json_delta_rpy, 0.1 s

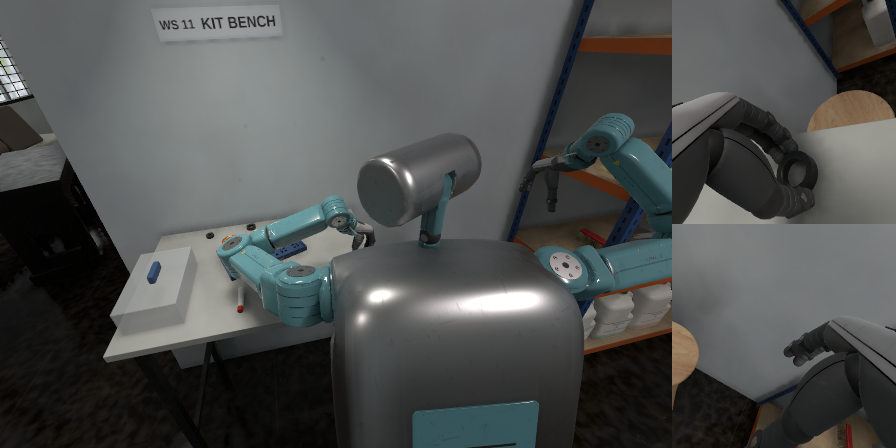R 415 -386 223, 0 0 -100, 100 0 0, 96, tips 15 -12 123, 21 106 124, 4 106 125. L 494 76 16, 0 0 -100, -71 70 0, 36, tips 15 -19 125, 24 -70 126, 7 -70 126. Base. Camera -272 187 616, 85 -3 -53, -6 -100 -4

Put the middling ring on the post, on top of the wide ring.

{"left": {"grip": 0.22, "thumb": {"thumb_x": 1.0, "thumb_y": -4.4, "thumb_z": 0.1}, "index": {"index_x": 0.1, "index_y": 1.4, "index_z": 0.1}}}
